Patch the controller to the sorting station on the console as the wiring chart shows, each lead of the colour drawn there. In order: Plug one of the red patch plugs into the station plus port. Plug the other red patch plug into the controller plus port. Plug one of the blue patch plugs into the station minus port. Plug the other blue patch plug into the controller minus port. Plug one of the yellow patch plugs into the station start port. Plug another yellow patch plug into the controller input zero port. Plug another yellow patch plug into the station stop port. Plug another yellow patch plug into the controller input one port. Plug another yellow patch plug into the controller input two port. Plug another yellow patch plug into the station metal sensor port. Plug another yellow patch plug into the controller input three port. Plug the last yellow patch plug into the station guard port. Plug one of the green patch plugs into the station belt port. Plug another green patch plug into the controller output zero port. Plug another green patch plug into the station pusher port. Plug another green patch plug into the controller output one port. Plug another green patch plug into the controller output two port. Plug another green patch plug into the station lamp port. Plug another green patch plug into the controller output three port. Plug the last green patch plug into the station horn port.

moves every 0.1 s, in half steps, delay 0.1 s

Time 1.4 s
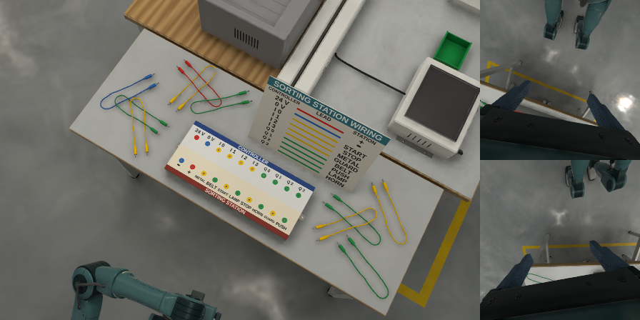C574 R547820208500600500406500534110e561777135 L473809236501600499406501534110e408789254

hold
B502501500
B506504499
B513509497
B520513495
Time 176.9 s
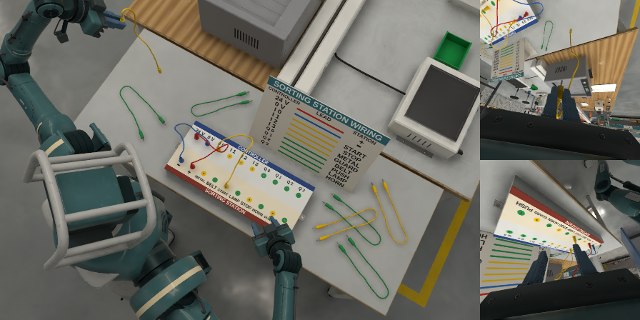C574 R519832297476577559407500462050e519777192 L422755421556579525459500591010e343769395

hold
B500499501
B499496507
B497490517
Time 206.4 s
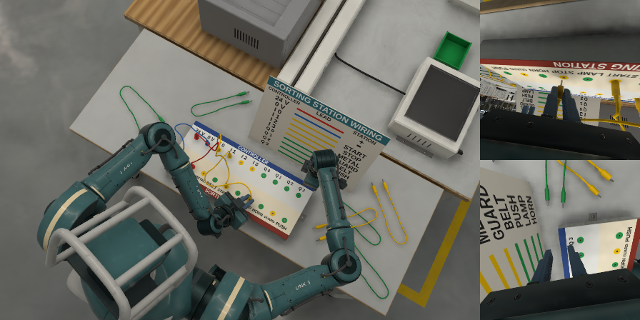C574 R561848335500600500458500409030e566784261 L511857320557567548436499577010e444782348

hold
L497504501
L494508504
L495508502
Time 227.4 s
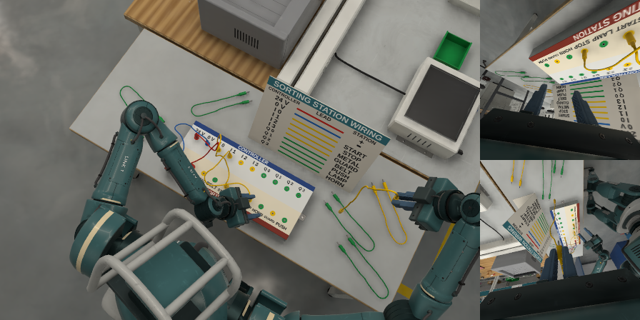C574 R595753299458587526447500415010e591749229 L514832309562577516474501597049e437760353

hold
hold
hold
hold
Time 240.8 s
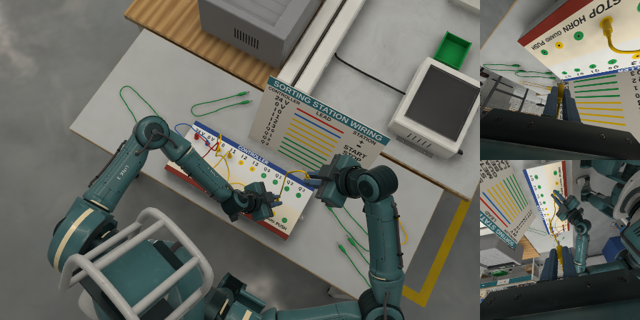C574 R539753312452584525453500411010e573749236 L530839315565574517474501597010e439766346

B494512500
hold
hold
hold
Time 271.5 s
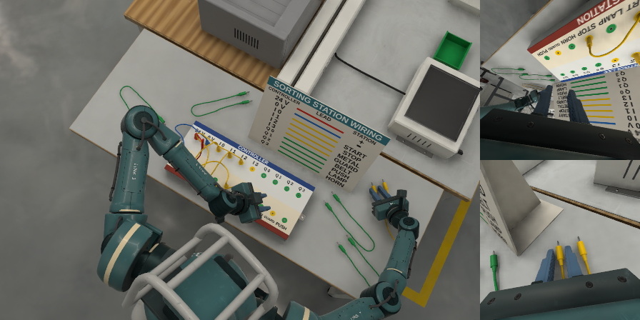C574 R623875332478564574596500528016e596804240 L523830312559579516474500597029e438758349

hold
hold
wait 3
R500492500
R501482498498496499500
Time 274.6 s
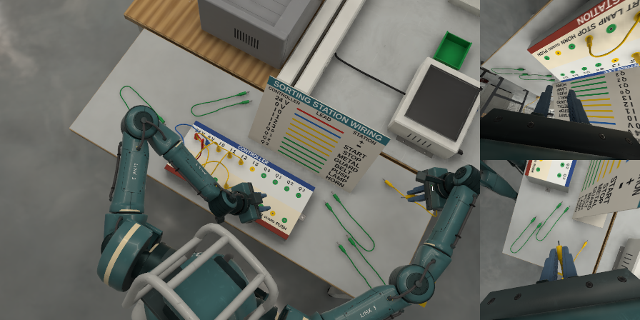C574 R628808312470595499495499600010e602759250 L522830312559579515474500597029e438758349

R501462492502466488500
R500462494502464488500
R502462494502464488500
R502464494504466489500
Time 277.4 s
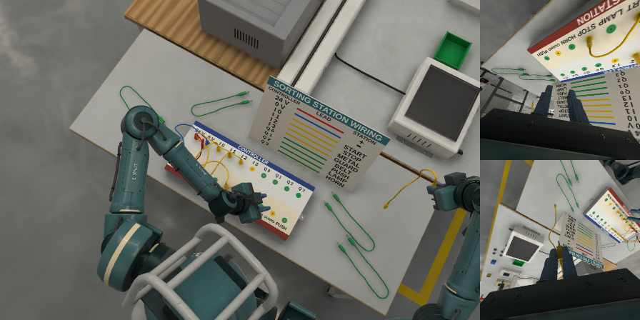C574 R620758307487594532407499464010e606744227 L523830312559579515474500597029e438758349

R482480497509464505500
R482478497509464505500
R481478499509464505500
R481478499508464507500
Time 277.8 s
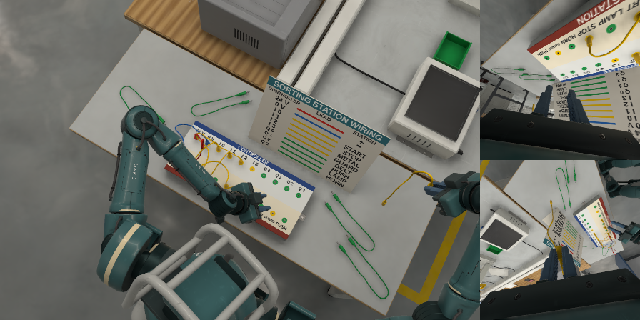C574 R616754306476591533418499443010e606744229 L522830312559579516474500597029e438758349

R482480497508464507500
R482480495508466507500
R482482495505468508500
R485484494504472506500
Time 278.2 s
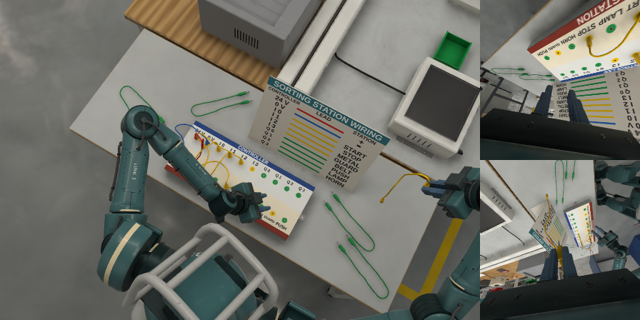C574 R612749305462587531436500423010e605744233 L522830312559579516474500597029e438758349

R489488496505480504500e494486511
R494492498503488503500e493484502
R498496499e497488501
R500498500500498500500
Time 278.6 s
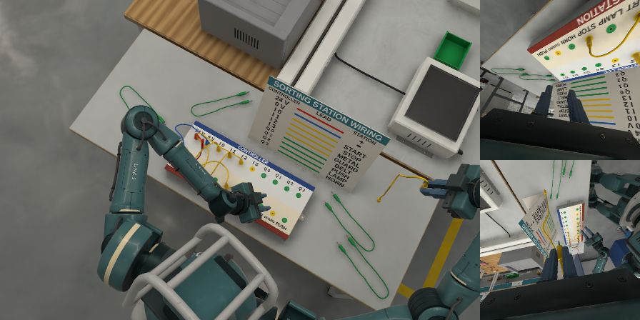C574 R610747305454585526450500414010e603741235 L522830312559579515474500597029e438758349

hold
hold
hold
hold
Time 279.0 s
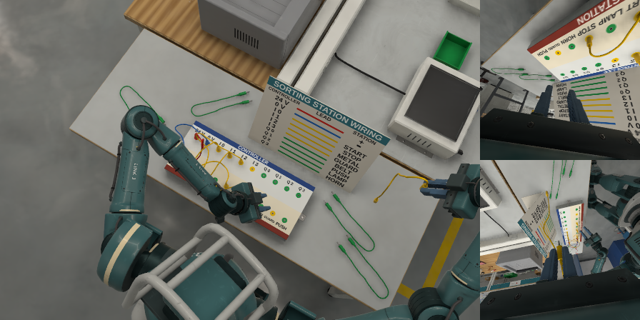C574 R610746305454585526450500413010e603741235 L522830312559579516474500597029e438758349

hold
hold
hold
hold
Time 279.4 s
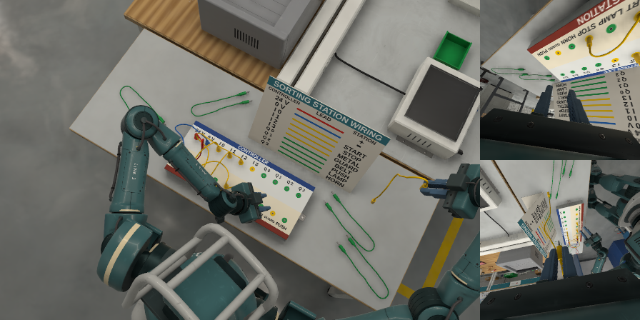C574 R610746305454585526450500413010e603741235 L522830312559579516474500597029e438758349

hold
hold
hold
hold
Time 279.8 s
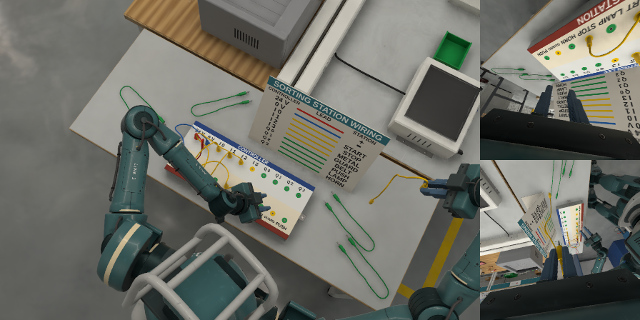C574 R610746305454585526450500413010e603741235 L522830312559579515474500597029e438758349

hold
hold
hold
hold
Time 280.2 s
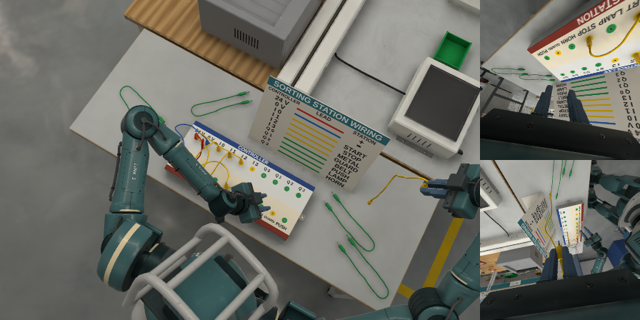C574 R610746305454585526450500413010e603741235 L522830312559579516474500597029e438758349

hold
hold
hold
hold
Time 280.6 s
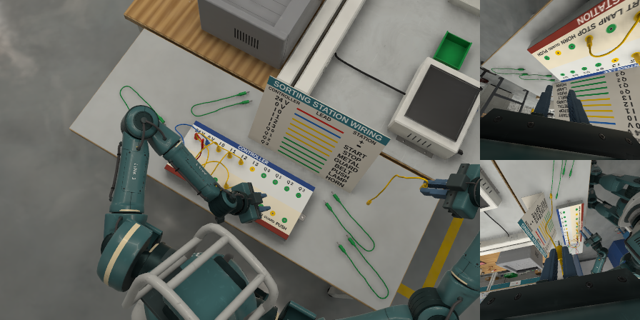C574 R610746305454585526450500413010e603741235 L522830312559579516474500597029e438758349

hold
hold
hold
hold
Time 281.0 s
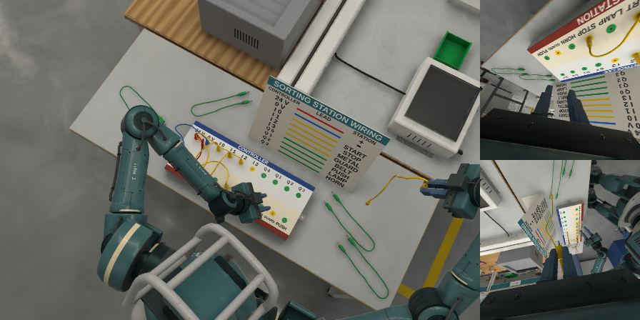C574 R610746305454585526450500413010e603741235 L522830312559579516474500597029e438758349

hold
hold
hold
hold
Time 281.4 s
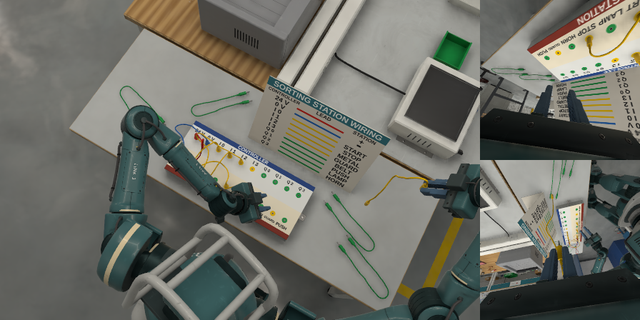C574 R610746305454585526450500413010e603741235 L522830312559579516474500597029e438758349

hold
hold
hold
hold
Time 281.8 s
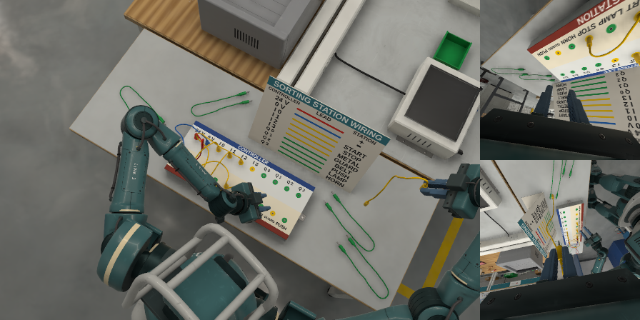C574 R610746305454585526450500413010e603741235 L522830312559579516474500597029e438758349

hold
hold
hold
hold
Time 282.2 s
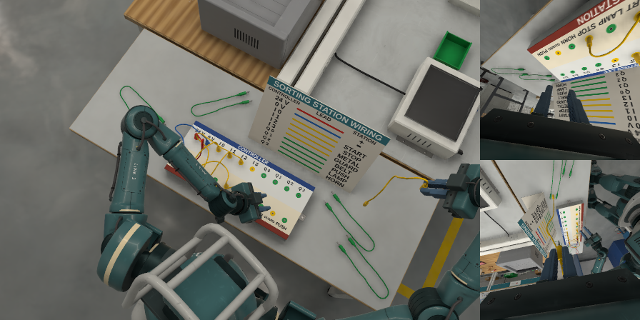C574 R610746305454585526450500413010e603741235 L522830312559579516474500597029e438758349

hold
hold
hold
hold
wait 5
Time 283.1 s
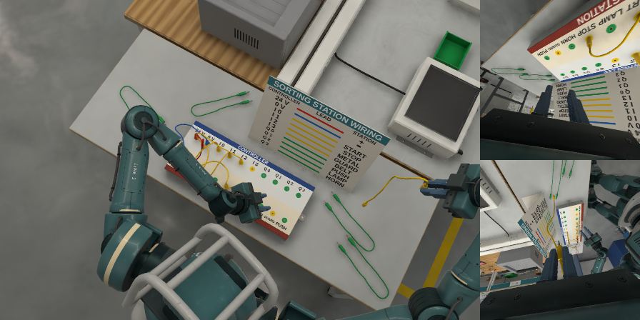C574 R610746305454585526450500413010e603741235 L522830312559579516474500597029e438758349

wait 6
L500500500500500500520
hold
R499502502
hold
hold
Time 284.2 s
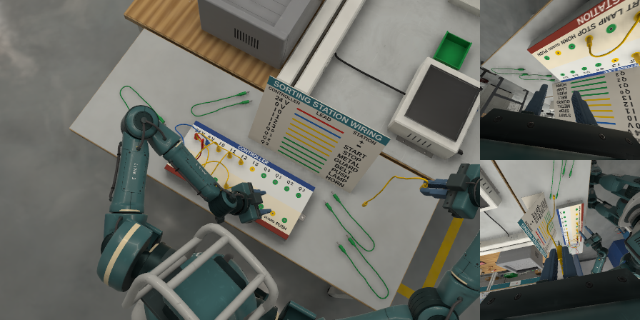C574 R610747305454585526450500413010e603741235 L522830312559579516474500597049e438758349

R498500499
R496500500
R493500502
R489500500
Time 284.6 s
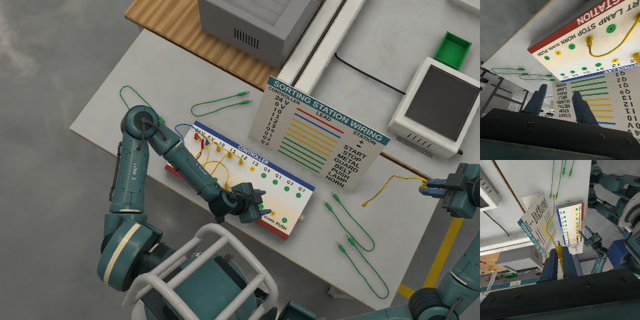C574 R609747305454585526450500413010e603741235 L522830312559579516474500597049e438758349

R487500501
R483500504
R477500509
R472500511
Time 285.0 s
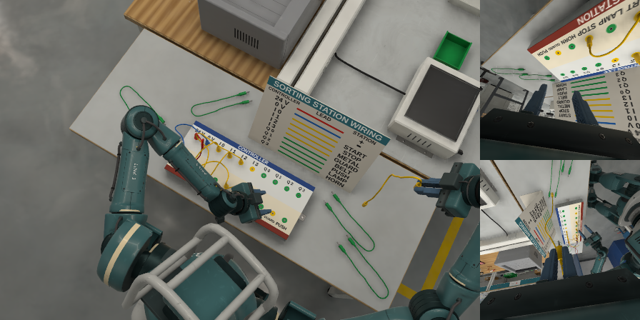C574 R605747306454585526450500413010e603742234 L522830312559579515474500597049e438758349

R466502511
R460502510
R456502513
R453502516
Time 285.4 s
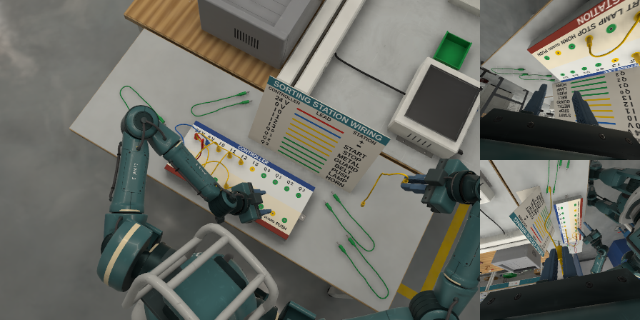C574 R597747308454585526450500413010e604743234 L522830312559579516474500597049e438758349

R448502519e499496504
R446502518e497494503
R447502516500500500500e497496507
R449502517e498498512
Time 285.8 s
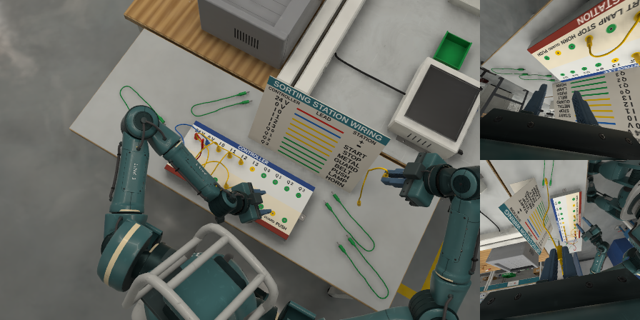C574 R587748311455585526450500413010e604742234 L522830312559579515474500597049e438758349

R448502519e497496514
R451504518500500500500
R456504513
R463502512
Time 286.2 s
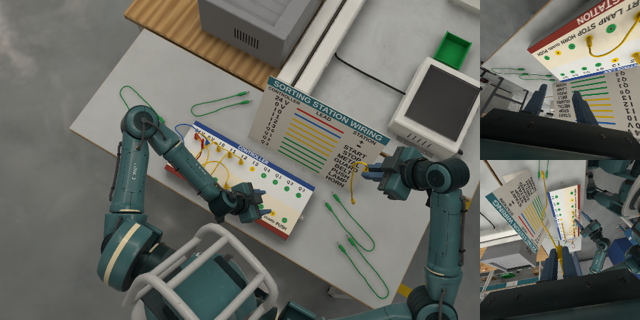C574 R576748315455585526450500413010e603742237 L522830312559579516474500597049e438758349

R468500511
R475500510
R481500506498500499500
R485500505
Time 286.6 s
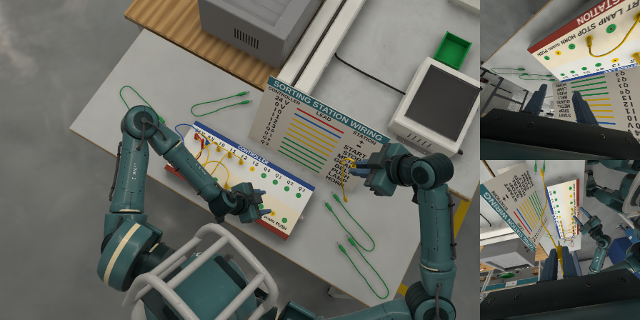C574 R569749317455586525450499413010e602741239 L522830312559579515474500597049e438758349

R488498504
R490498503
R494498500
hold
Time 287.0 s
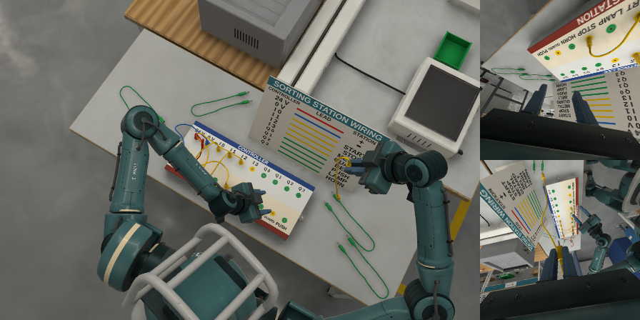C574 R567748318455586525450499413010e601741240 L522830312559579515474500597049e438758349

R498500499
hold
hold
hold
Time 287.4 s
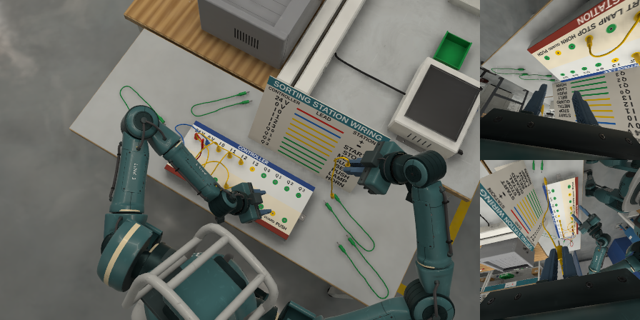C574 R566748318455586525450499413010e601741240 L522830312559579515474500597049e438758349

hold
hold
hold
hold
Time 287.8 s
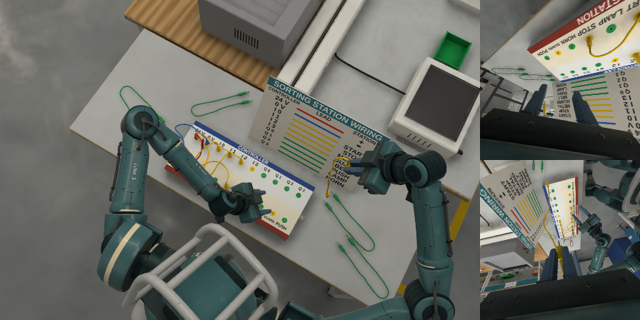C574 R566748318455586525450499413010e601741240 L522830312559579516474500597049e438758349

hold
hold
hold
hold
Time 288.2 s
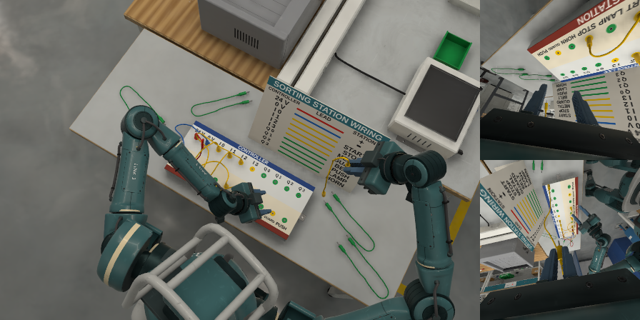C574 R566748318455586525450499413010e601741240 L522830312559579516474500597049e438758349

hold
hold
hold
hold
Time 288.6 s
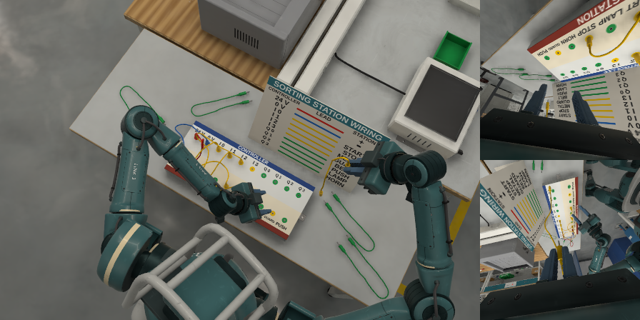C574 R566748318455586525450499413010e601741240 L522830312559579516474500597049e438758349

hold
hold
hold
hold
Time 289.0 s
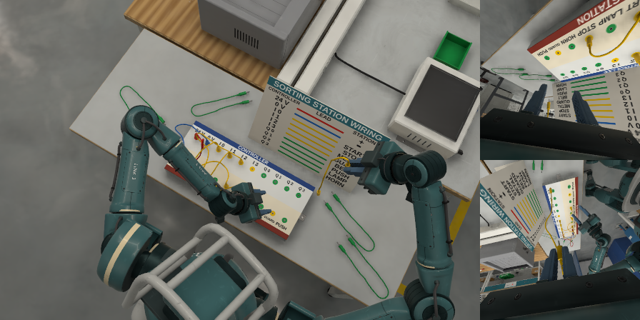C574 R566748318455586525450499413010e601741240 L522830312559579516474500597049e438758349

hold
hold
hold
hold
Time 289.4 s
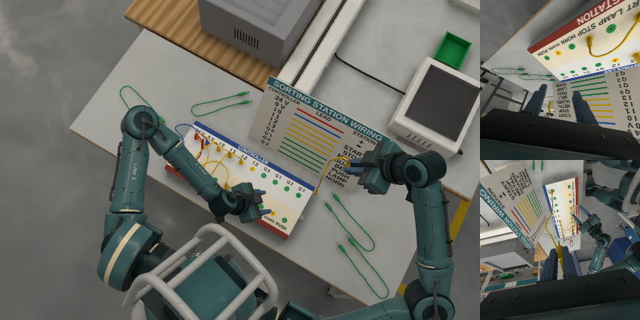C574 R566748318455586525450499413010e601741240 L522830312559579516474500597049e438758349

hold
hold
hold
hold
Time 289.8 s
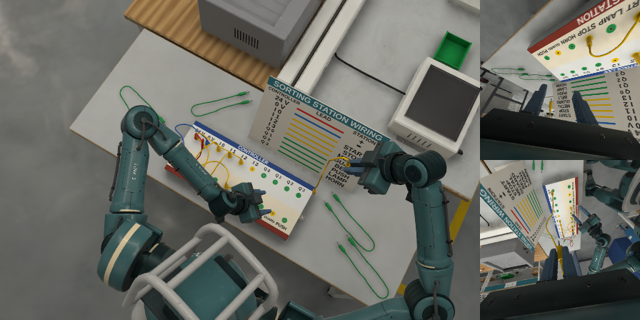C574 R566748318455586525450499413010e601741240 L522830312559579516474500597049e438758349

hold
hold
hold
hold
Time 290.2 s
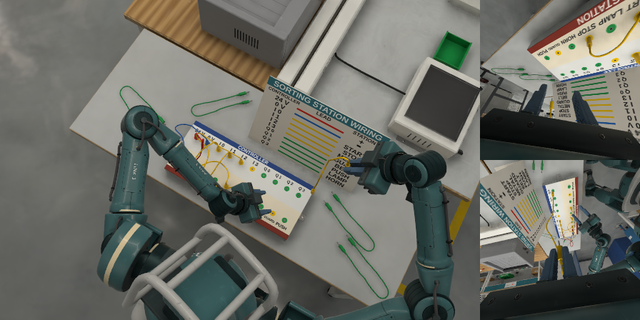C574 R566748318455586525450499413010e601741240 L522830312559579516474500597049e438758349

hold
hold
hold
hold
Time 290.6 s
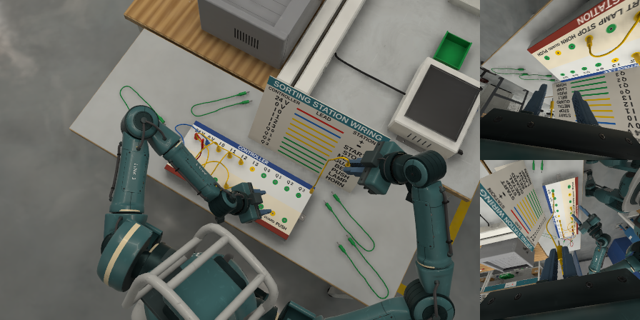C574 R566748318455586525450499413010e601741240 L522830312559579516474500597049e438758349

hold
hold
hold
hold
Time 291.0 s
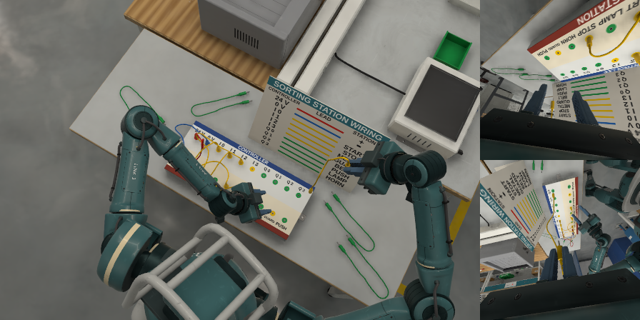C574 R566748318455586525450499413010e601741240 L522830312559579516474500597049e438758349

hold
hold
hold
hold
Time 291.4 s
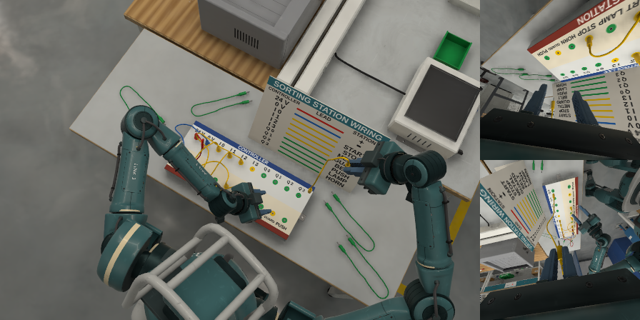C574 R566748318455586525450499413010e601741240 L522830312559579516474500597049e438758349

hold
hold
hold
hold
